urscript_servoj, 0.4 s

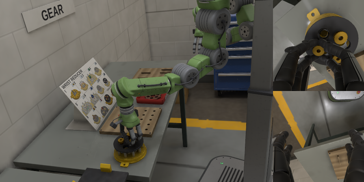R joints 31 -37 93 63 105 165 -16, 377 -371 144, 0 0 -100, 0 100 0, 126, tips 18 -74 147, 18 74 147, -18 74 147, -18 -74 147. L joints 64 0 64 41 132 132 -128, 291 620 64, 0 0 -100, 96 -28 0, 0, tips 19 6 145, 18 -7 146, -18 -5 145, -18 6 146. Torso joints 766. Base. Camera -330 1333 761, 55 -71 -44, -82 -56 -14
servoj([0.5349, -0.6503, 1.6181, 1.0971, 1.8287, 2.8800, -0.2770]) # right
rq_move(0) # right
set_thumb([0.018, -0.074, 0.147]) # right
set_index([0.018, 0.074, 0.147]) # right
set_middle([-0.018, 0.074, 0.147]) # right
set_ring([-0.018, -0.074, 0.147]) # right
servoj([1.1106, -0.0026, 1.1226, 0.7086, 2.2962, 2.3104, -2.2382]) # left
rq_move(255) # left
set_thumb([0.019, 0.006, 0.145]) # left
set_index([0.018, -0.007, 0.146]) # left
set_middle([-0.018, -0.005, 0.145]) # left
set_ring([-0.018, 0.006, 0.146]) # left
set_torso([0.766])
set_base([0.000, 0.000, 0.0000])

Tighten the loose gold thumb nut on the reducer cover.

servoj([0.5353, -0.6493, 1.6173, 1.0968, 1.8292, 2.8798, -0.2771]) # right
servoj([1.1087, -0.0209, 1.2134, 0.5996, 2.3317, 2.2528, -2.5974]) # left
set_thumb([0.019, -0.002, 0.141]) # left
set_index([0.018, 0.007, 0.139]) # left
set_middle([-0.018, 0.008, 0.139]) # left
set_ring([-0.018, -0.008, 0.139]) # left
set_base([0.000, 0.000, -0.0002])
